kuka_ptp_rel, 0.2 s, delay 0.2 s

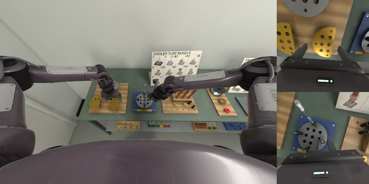R joints 90 35 -124 106 -38 -28 -47, 500 -104 939, 41 14 -90, 33 -94 0, 29. L joints 92 37 -120 96 -60 -1 -33, 470 191 935, 0 0 -100, -2 -100 0, 106. Torso joints 864. Base. Head 0 56. Camera 128 0 1562, 55 0 -83, 0 -100 0

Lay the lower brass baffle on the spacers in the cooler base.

R: PTP_REL {A1 3.09, A2 1.57, A3 2.02, A4 2.92, A5 -4.24, A6 1.46, A7 2.24}
L: PTP_REL {A1 -1.97, A2 -0.94, A3 -0.47, A4 -1.97, A5 1.56, A6 -0.61, A7 -0.79}
